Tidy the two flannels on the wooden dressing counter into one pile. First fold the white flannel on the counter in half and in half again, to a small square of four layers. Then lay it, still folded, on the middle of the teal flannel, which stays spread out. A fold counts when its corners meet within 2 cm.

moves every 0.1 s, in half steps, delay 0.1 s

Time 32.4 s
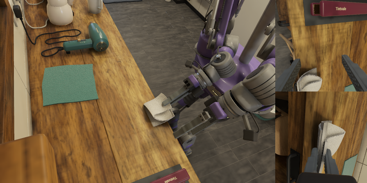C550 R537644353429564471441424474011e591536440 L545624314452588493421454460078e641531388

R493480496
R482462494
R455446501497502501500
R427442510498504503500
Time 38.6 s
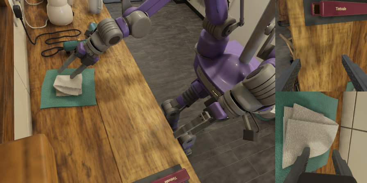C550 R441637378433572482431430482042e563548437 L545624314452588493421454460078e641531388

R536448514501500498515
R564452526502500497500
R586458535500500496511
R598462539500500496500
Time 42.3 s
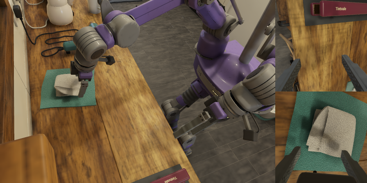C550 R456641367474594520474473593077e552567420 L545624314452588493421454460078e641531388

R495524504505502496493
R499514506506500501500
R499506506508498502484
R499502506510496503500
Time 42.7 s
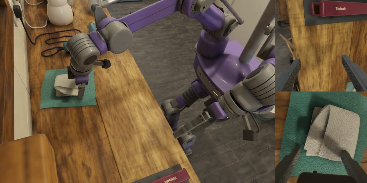C550 R455646369477594525475470592077e549573418 L545624314452588493421454460078e641531388

R499500506510496503475
R499500509511496504500
R498502508511496504500
R498502503
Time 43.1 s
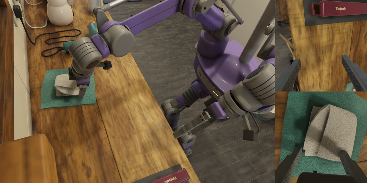C550 R455646370475592530473464589066e550573417 L545624314452588493421454460078e641531388

hold
hold
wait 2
R499502502497502498497
R501504503493502496496
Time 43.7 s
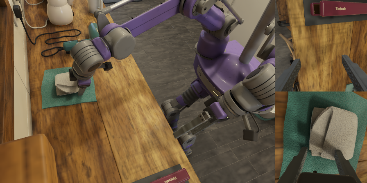C550 R454646371474591532472461588052e550573417 L545624314452588493421454460078e641531388

R501506503493500496500
R500504500495500497497
R501504498500500500500
R499502497503498502497
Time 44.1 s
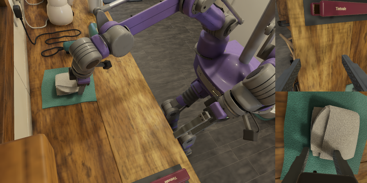C550 R455647371476593528472465590045e550572418 L545624314452588493421454460078e641531388

R500502496506496501500
R500502496506496501497
R500502496505498503500
R500502496507498504497
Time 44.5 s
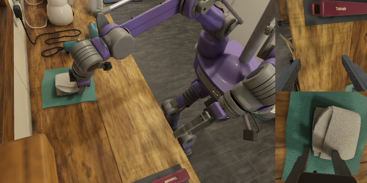C550 R455647370474591531471461587039e550574416 L545624314452588493421454460078e641531388

R501502494508496502500
R500502496508496502500
R501502498
R501502498
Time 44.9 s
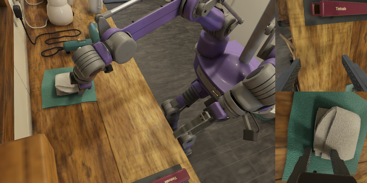C550 R455647369472589535470457585036e550575415 L545624314452588493421454460078e641531388

hold
hold
R501506498494498499500
R499508497489498496496
R499508497493496496500
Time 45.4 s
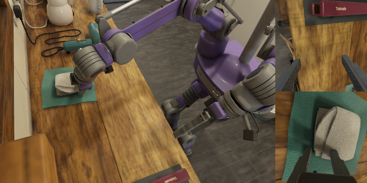C550 R455647369471590533469459585036e550573416 L545624314452588493421454460078e641531388

R500506496500494500493
R500504496505494503495
R500502496507494504495
R500502496507494504500
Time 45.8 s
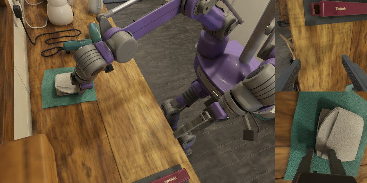C550 R455648368470590532466459584027e551573416 L545624314452588493421454460078e641531388

R499502497509494505500
hold
R501504498502498501500
hold
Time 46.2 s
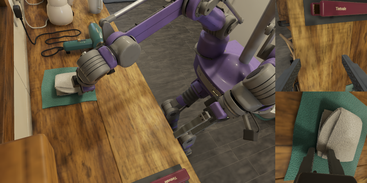C550 R455647368467587536464453581024e552573414 L545624314452588493421454460078e641531388

hold
R503492495
R508480491499498497518
R508472491491498495500
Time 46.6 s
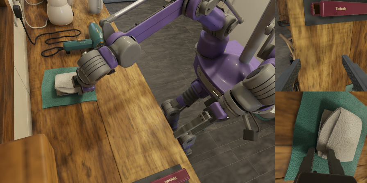C550 R455647368466587536464453581024e552573414 L545624314452588493421454460078e641531388

R505468496483500493536
R503466499479502492500
R503470499479500492500
R501482498487500495500
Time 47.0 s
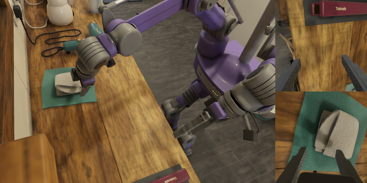C550 R457640366470592527462463585060e553569417 L545624314452588493421454460078e641531388

hold
R501500498498500499500
R501500498
hold
